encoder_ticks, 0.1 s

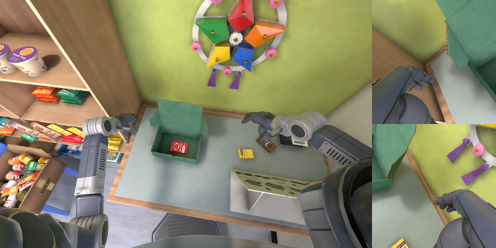R joints 94 69 -113 109 59 -40 6, 414 -318 1095, 0 0 -100, 95 31 0, 96, tips 15 -12 123, 21 105 124, 4 106 125, -13 107 121, -28 105 102. L joints 40 13 -39 89 18 -64 -16, 514 207 1024, -1 0 -100, -97 25 1, 94, tips 15 8 124, 21 -101 125, 4 -101 125, -12 -101 122, -27 -101 104. Torso joints 841. Base. Head -6 57. Camera 103 -8 1688, 54 -5 -84, -10 -99 0
3121,2837,766,3283,2719,1598,2114,96,15,-12,123,21,105,124,4,106,125,-13,107,121,-28,105,102,2500,2200,1601,3059,2255,1325,1865,94,15,8,124,21,-101,125,4,-101,125,-12,-101,122,-27,-101,104,841,0,0,2048,1983,2699

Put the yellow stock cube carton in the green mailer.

3121,2837,766,3284,2717,1597,2116,96,15,-12,124,20,106,124,4,106,125,-13,107,121,-28,105,102,2501,2221,1605,3038,2277,1325,1848,94,15,8,125,21,-101,125,4,-102,125,-12,-101,122,-27,-101,104,841,-3,-13,2057,1983,2699
